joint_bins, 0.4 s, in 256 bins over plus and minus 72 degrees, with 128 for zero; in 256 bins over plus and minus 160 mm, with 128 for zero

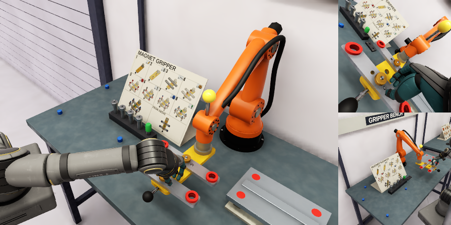R joints -97 -64 -101 61 -34 69 -51, 487 -326 173, 0 -1 -100, 92 40 0, 18, tips 13 24 104, 18 55 105, 4 54 105. Torso joints 554. Base. Camera 214 -746 782, 42 69 -60, 86 -51 1

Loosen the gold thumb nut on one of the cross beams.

126 130 129 124 129 132 129 63 128 128 128 128 128 128 128 128 128 128 128 128 128
